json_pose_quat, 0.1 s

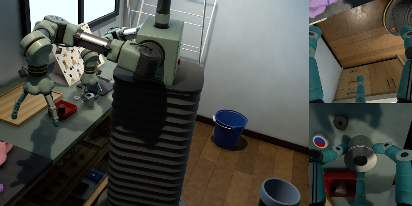R 380 -142 853, 0 0 -100, -66 75 0, 50, tips 0 -33 146, 29 16 146, -29 17 146. L 348 493 1137, 0 0 -100, 0 -100 0, 142, tips 0 82 147, 71 -41 147, -71 -41 147. Base. Camera -110 1422 1786, 7 -86 -50, -98 -15 11
{"right": {"position": [0.380, -0.142, 0.853], "rotation": [0.001, -0.356, 0.935, 0.000], "gripper": 0.050, "thumb": [0.000, -0.033, 0.146], "index": [0.029, 0.016, 0.146], "middle": [-0.029, 0.017, 0.146]}, "left": {"position": [0.348, 0.493, 1.137], "rotation": [0.000, 1.000, 0.000, -0.001], "gripper": 0.142, "thumb": [0.000, 0.082, 0.147], "index": [0.071, -0.041, 0.147], "middle": [-0.071, -0.041, 0.147]}, "base": [0.000, 0.000, 0.000]}

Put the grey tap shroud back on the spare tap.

{"right": {"position": [0.380, -0.148, 0.894], "gripper": 0.035, "thumb": [0.000, -0.003, 0.132], "index": [-0.007, -0.004, 0.123], "middle": [0.009, -0.005, 0.122]}, "left": {"rotation": [0.000, 1.000, 0.000, 0.000]}}
